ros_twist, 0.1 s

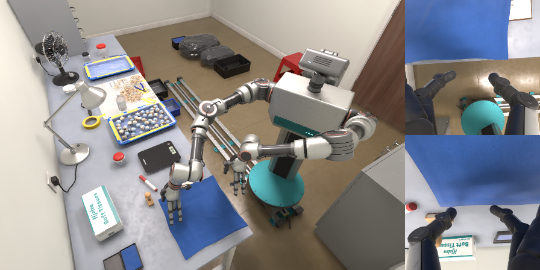R 823 -363 42, 33 -17 -93, 44 90 0, 55, tips 0 -36 145, 23 103 129, 0 37 147, -23 103 129. L 551 -176 99, 31 -22 -93, -56 -83 0, 53, tips 0 36 145, 23 -102 129, 0 -35 146, -23 -102 129. Base. Camera 1160 79 1084, -57 -39 -72, -56 83 0

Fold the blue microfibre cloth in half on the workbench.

right_twist: {linear: {x: -0.028, y: -0.048, z: 0.044}, angular: {x: 0.06, y: 0.05, z: 0.00}}
right_gripper: {position: 0.054}
right_thumb: {thumb_x: 0.000, thumb_y: 0.000, thumb_z: 0.000}
right_index: {index_x: 0.000, index_y: 0.000, index_z: 0.000}
right_middle: {middle_x: 0.000, middle_y: 0.000, middle_z: 0.000}
right_ring: {ring_x: 0.000, ring_y: 0.000, ring_z: 0.000}
left_twist: {linear: {x: 0.001, y: -0.159, z: -0.029}, angular: {x: -0.09, y: -0.10, z: -0.07}}
left_gripper: {position: 0.053}
left_thumb: {thumb_x: 0.000, thumb_y: 0.000, thumb_z: 0.000}
left_index: {index_x: 0.000, index_y: 0.000, index_z: 0.000}
left_middle: {middle_x: 0.000, middle_y: 0.000, middle_z: 0.000}
left_ring: {ring_x: 0.000, ring_y: 0.000, ring_z: 0.000}
cmd_vel: {linear: {x: 0.000, y: 0.000}, angular: {z: 0.00}}
